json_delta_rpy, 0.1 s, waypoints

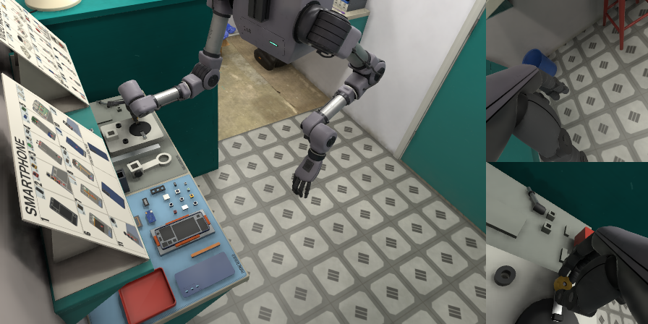R 411 -381 897, 0 0 -100, -47 -88 0, 16, tips 14 32 124, 22 63 124, 5 62 125, -12 43 56, -28 40 51. L 82 305 826, -33 10 -94, -94 7 34, 96, tips 15 12 123, 26 -105 124, 5 -106 125, -16 -106 122, -40 -102 103. Base. Camera 900 721 1857, -50 -46 -73, -72 69 5

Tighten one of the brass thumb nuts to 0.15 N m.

{"right": {"position": {"x": 0.0, "y": -0.1, "z": 0.7}, "rotation": {"roll": 0.1, "pitch": 0.1, "yaw": 0.3}, "grip": 0.03, "thumb": {"thumb_x": -1.0, "thumb_y": -0.1, "thumb_z": 0.0}, "index": {"index_x": 0.0, "index_y": 1.1, "index_z": 0.1}, "middle": {"middle_x": 0.0, "middle_y": 1.1, "middle_z": 0.0}, "ring": {"ring_x": 0.1, "ring_y": 0.1, "ring_z": 0.8}, "little": {"little_x": 0.4, "little_y": -0.7, "little_z": 1.4}}, "left": {"position": {"x": 0.1, "y": 0.0, "z": -0.4}}}
